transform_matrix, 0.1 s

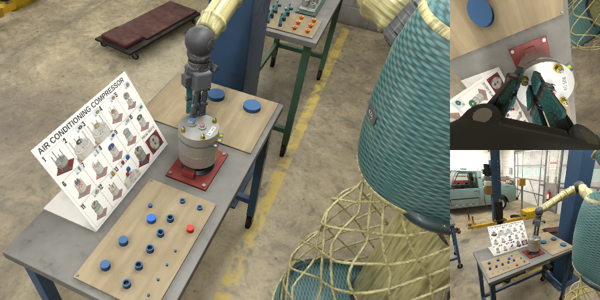R 644 -245 197, 2 10 -100, -54 84 7, 18. Camera 567 762 991, -2 -72 -69, -100 -4 7
matrix: -0.842 -0.539 0.024 0.644 -0.534 0.840 0.096 -0.245 -0.072 0.068 -0.995 0.197; gripper: 0.018

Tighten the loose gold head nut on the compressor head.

matrix: -0.856 -0.517 0.026 0.643 -0.512 0.854 0.096 -0.246 -0.072 0.068 -0.995 0.197; gripper: 0.000
